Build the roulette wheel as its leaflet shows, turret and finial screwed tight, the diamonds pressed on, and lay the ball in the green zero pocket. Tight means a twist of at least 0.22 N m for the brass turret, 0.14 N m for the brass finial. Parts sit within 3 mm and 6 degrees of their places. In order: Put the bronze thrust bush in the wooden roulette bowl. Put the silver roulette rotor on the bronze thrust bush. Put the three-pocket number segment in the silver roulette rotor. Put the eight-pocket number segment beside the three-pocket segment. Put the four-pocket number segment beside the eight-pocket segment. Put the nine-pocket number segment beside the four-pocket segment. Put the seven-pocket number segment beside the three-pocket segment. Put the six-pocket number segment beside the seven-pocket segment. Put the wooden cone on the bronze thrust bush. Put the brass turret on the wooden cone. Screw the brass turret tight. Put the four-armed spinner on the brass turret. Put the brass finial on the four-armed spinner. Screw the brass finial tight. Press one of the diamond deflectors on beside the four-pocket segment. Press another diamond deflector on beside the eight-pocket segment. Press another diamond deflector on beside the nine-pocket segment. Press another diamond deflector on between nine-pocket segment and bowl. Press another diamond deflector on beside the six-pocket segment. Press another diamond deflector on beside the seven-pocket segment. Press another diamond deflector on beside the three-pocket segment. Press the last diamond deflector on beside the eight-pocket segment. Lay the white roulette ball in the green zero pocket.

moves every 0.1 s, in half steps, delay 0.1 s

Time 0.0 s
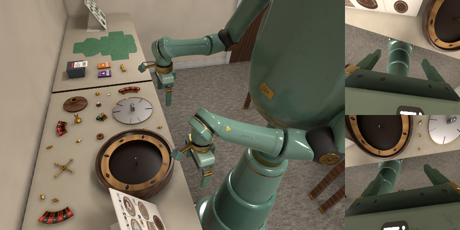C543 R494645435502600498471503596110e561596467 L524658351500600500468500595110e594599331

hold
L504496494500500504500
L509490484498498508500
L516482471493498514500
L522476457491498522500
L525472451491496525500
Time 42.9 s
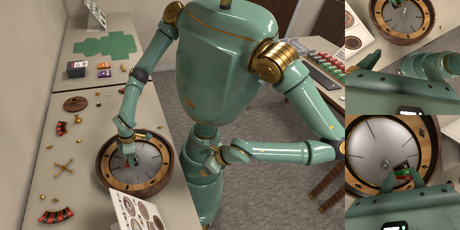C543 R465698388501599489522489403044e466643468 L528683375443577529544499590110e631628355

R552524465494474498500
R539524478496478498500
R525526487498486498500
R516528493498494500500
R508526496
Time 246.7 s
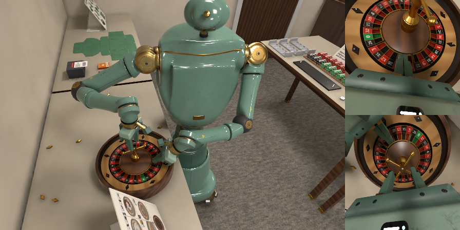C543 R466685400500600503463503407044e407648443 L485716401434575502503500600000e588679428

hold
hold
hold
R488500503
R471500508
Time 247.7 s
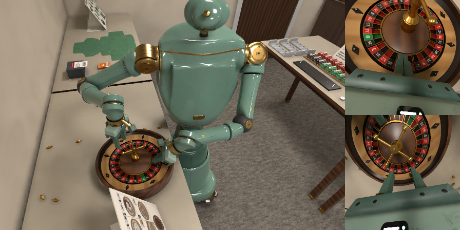C543 R449686404499600503462502407044e407654459 L485716401434575502503500600000e588679428

R410506541e511508591
R421508558500502502500e517504595
R430510572500504502500e526504602
R437512579502504502500
R439512579502504502500
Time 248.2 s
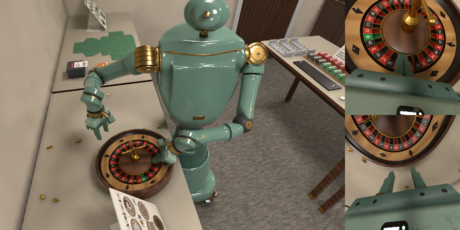C543 R427688419500600502460502408044e411657486 L485716401434575502503500600000e588679428

R441514581
R441516583502504502500e560516576
R441516583e558510567
R443516585
R451514587500504500500
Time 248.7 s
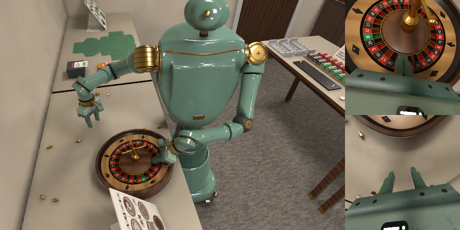C543 R411692440499600503458502409044e427661507 L485716401434575502503500600000e588679428

R461514590500506500500
R469516592502506500500e562510542
R475518595502504500500
R475516595500504502500
R475516595500506502500
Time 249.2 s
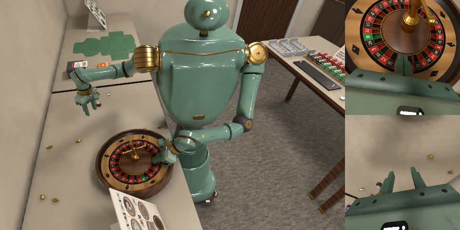C543 R401696465499600503454502411044e443665518 L485716401434575502503500600000e588679428

R475516595502506500500e543508516
R473516595502506500500
R472516597
R477518595500504500500
R479518593500506500500e518504503
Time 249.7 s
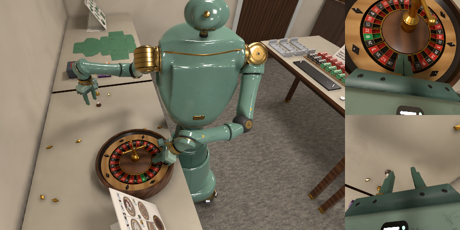C543 R394700491499600503450502413044e455668521 L485716401434575502503500600000e588679428

R479520595
R483524595502504502500
R487528591
R489530588500502500500e499516484
R491528584500502500500
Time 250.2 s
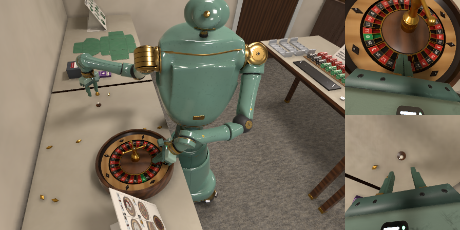C543 R389706517499600503447502415044e458670520 L485716401434575502503500600000e588679428

R492524572502502500500
R492520562502502500500e488504493
R493518550
R494516538502502502500
R494510528
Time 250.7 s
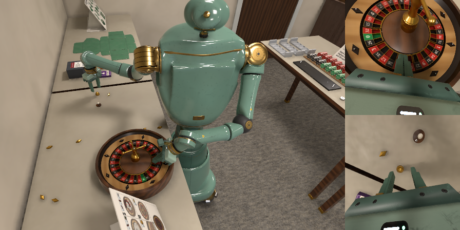C543 R387711534500600502445502416044e455671519 L485716401434575502503500600000e588679428

R497506520
R499504510
R500502502500500500500
hold
hold
hold
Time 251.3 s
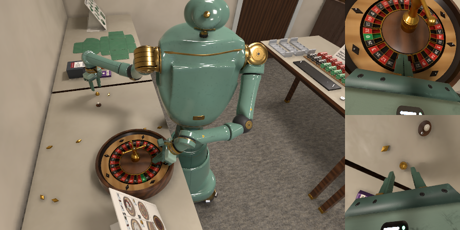C543 R387713538499600503445502417044e454670519 L485716401434575502503500600000e588679428

hold
R500500498
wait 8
R500508500
R500520500
R500530498
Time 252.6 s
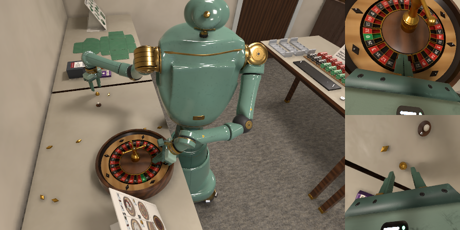C543 R387713538499600503445502417044e454670519 L485716401434575502503500600000e588679428

R498534498
R498534498
R498530498500500500500
R500522500
R500514500e497506490
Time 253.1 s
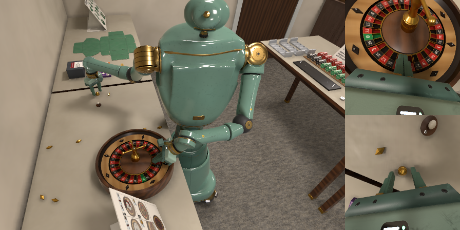C543 R386722537500600503445502417044e453673516 L485716401434575502503500600000e588679428

hold
R500502500
hold
hold
hold
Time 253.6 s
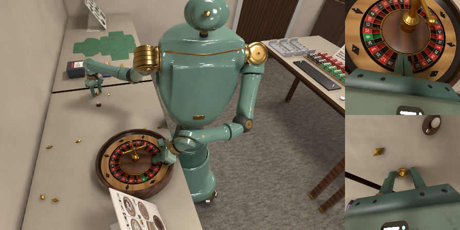C543 R386724537500600503445502417044e453673515 L485716401434575502503500600000e588679428

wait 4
R500498500500500498460
R500498500500500498460
R500500500500500500470
hold
R502500500
hold
hold
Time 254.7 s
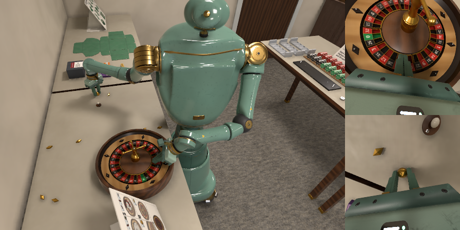C543 R386724537500600503445502417024e453673515 L485716401434575502503500600000e588679428

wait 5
R500488500
R500472500
R500448498
R502434492500498500500
R505432476500492500500e505490512
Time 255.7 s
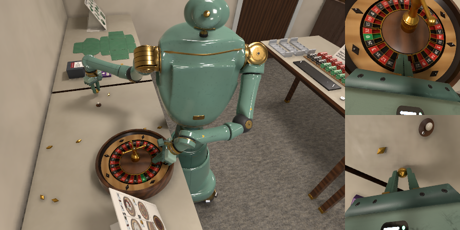C543 R386716537500600503445503417024e453672517 L485716401434575502503500600000e588679428

R507440454500482498500
R508452432498474498500
R511460418498468498500
R511464410498464500500
R513464407498464500500e501486514
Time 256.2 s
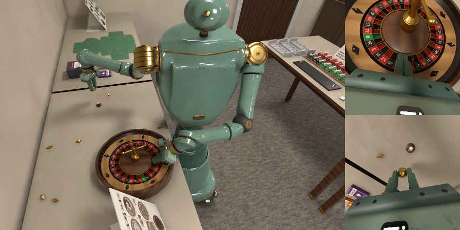C543 R388703521499600504464503407024e456669520 L485716401434575502503500600000e588679428

R515468409498466498500
R515472417498466498500
R514480433498466498500
R513488447498464500500e492498498
R515492449498464500500
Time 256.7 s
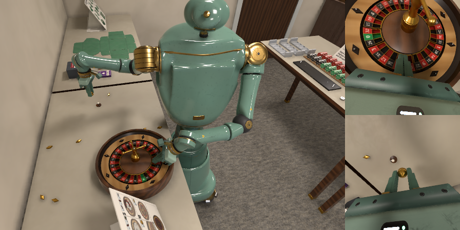C543 R392696501498600504496503400024e455665524 L485716401434575502503500600000e588679428

R515494445500464500500
R515494443500464500500
R515492443498464498500
R517490443498464498500
R517490443500464500500
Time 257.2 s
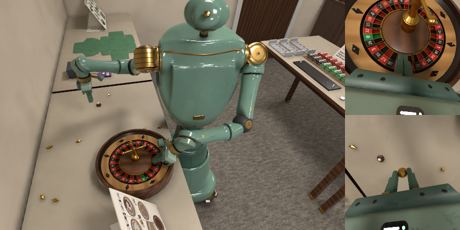C543 R396694487497600502529503404024e453665523 L485716401434575502503500600000e588679428

R517490443500464500500
R517492443498464500500
R517492443498464500500
R517490443500464500500
R517490445500464500500
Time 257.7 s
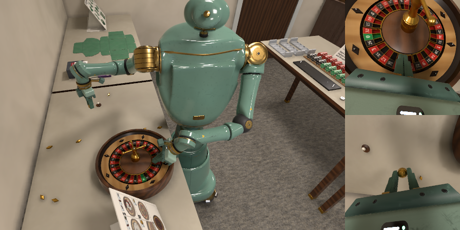C543 R401692472496600501560503420024e446663521 L485716401434575502503500600000e588679428

R515490445500464498500
R515492445498464498500
R517492445498464500500
R519492447498464500500
R521492449500464500500e468502472
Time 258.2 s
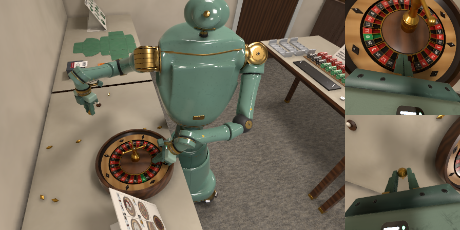C543 R404690457496600500583503445024e436661516 L485716401434575502503500600000e588679428

R525492451500464500500
R527494449500464500500
R529494452500464500500
R533494454498466500500e467486476
R533494456498466500500
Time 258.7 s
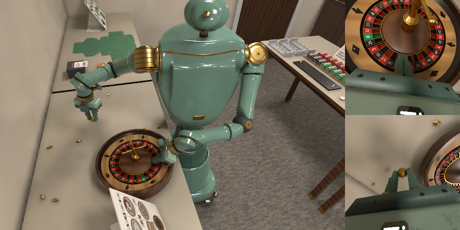C543 R410688445496600500596503473024e427660509 L485716401434575502503500600000e588679428

R532494458500464498500
R533494456500464498500
R531496456498464500500
R531496456498464500500
R531494456500464500500
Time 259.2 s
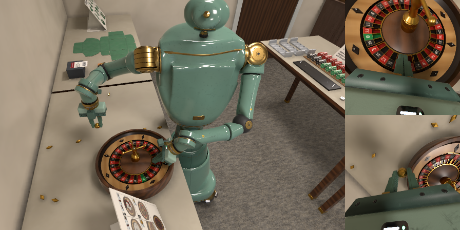C543 R418687433497600498600503506024e418658500 L485716401434575502503500600000e588679428

R533494454500464500500e469486452
R533496454500464500500
R530496458498464498500
R530494460498464498500
R528494466498464498500
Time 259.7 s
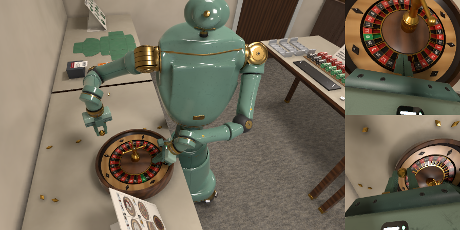C543 R426686420498600497590503543024e411655486 L485716401434575502503500600000e588679428

R528496472500464500500
R538498468500466500500
R550498463498464500500
R556498467498464498500
R556498475500464498500
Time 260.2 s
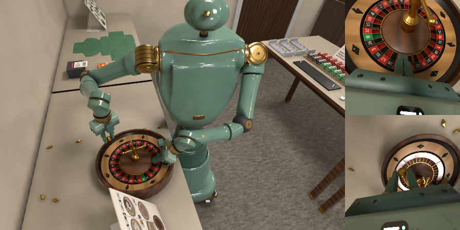C543 R436686410499600497571503571024e407653472 L485716401434575502503500600000e588679428

R551498479500466498500
R547498479498468498500
R539498482498472498500e502502460
R535498486500476498500e508512464
R531498488500480498500
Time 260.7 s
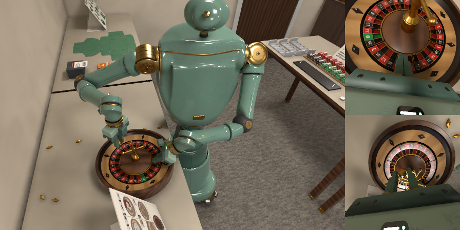C543 R447686404500600497547503588024e405650458 L485716401434575502503500600000e588679428

R525498489498484500500
R516498493498490500500
R510498497500492500500
hold
R502500500
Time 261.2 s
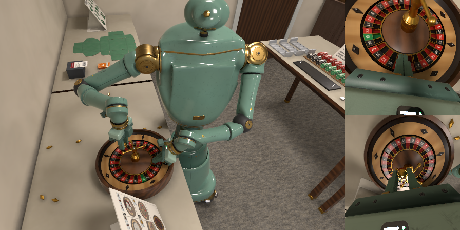C543 R452686401500600497536503593024e406651452 L485716401434575502503500600000e588679428

hold
hold
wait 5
R510498501
R522500503500498500500
R528500504500496500500
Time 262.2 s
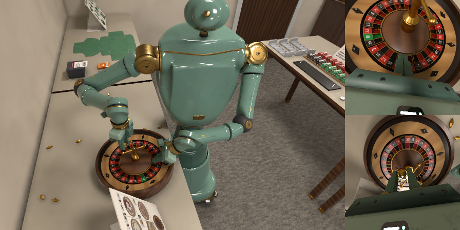C543 R453686401501600497536503593024e406651451 L485716401434575502503500600000e588679428

R532502502500494498500
R532502502500494498500
R530504504
R522506503500498500500
R512510503
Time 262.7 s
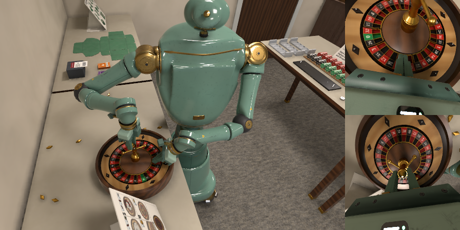C543 R461687402501600497532503595024e408652445 L485716401434575502503500600000e588679428

hold
hold
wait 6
R500500500
hold
R500502500
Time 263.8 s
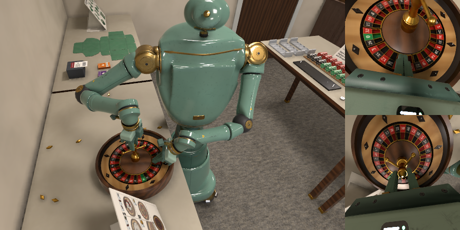C543 R462688402501600497532502595024e409654445 L485716401434575502503500600000e588679428

R502504500
R502506500
R500506500
hold
hold
